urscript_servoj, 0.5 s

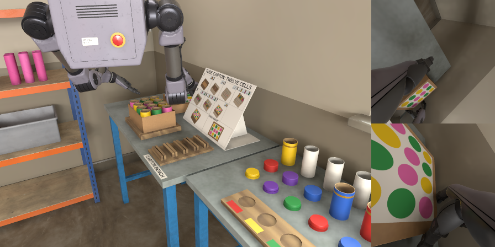R joints 13 3 76 -33 -63 22, 530 -395 820, -15 -38 -91, 93 -37 0, 96, tips 15 -13 122, 26 104 125, 5 107 126, -11 40 66, -27 37 60. L joints 32 -10 64 53 -64 97, 668 -26 964, 32 -91 25, -27 17 95, 30, tips 55 -104 74, 30 -143 97, 5 -154 102, -20 -144 98, -44 -122 85. Torso joints 508. Base. Camera -1033 -184 1374, 91 -7 -40, -9 -99 -4
servoj([0.2344, 0.0485, 1.3213, -0.5747, -1.0977, 0.3798]) # right
rq_move(0) # right
set_thumb([0.015, -0.013, 0.122]) # right
set_index([0.026, 0.104, 0.125]) # right
set_middle([0.005, 0.107, 0.126]) # right
set_ring([-0.011, 0.040, 0.066]) # right
set_little([-0.027, 0.037, 0.060]) # right
servoj([0.5636, -0.1742, 1.1199, 0.9325, -1.1250, 1.6998]) # left
rq_move(176) # left
set_thumb([0.055, -0.104, 0.074]) # left
set_index([0.030, -0.143, 0.097]) # left
set_middle([0.005, -0.154, 0.102]) # left
set_ring([-0.020, -0.144, 0.098]) # left
set_little([-0.044, -0.122, 0.085]) # left
set_torso([0.508])
set_base([0.000, 0.000, 0.0000])

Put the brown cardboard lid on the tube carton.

servoj([0.3379, -0.0626, 1.1682, -0.7111, -1.0783, 0.4462]) # right
set_thumb([0.015, -0.012, 0.123]) # right
set_index([0.025, 0.105, 0.125]) # right
set_little([-0.027, 0.038, 0.059]) # right
set_little([-0.044, -0.121, 0.086]) # left
